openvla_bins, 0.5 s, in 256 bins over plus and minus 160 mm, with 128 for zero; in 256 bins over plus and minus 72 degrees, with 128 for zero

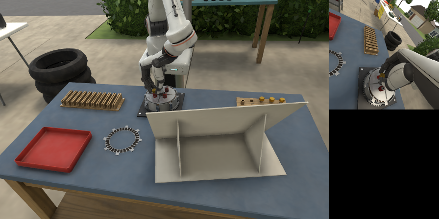R -42 -88 946, 5 77 64, -72 -41 56, 11, tips 22 50 176, 34 83 178, 9 81 177, -15 61 80, -31 59 72. Base. Camera 636, -7 -77 -64

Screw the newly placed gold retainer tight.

128 129 128 134 208 195 0 128 128 128 127 127 127 128 128 128 128 128 128 128 128 128 128 128 128
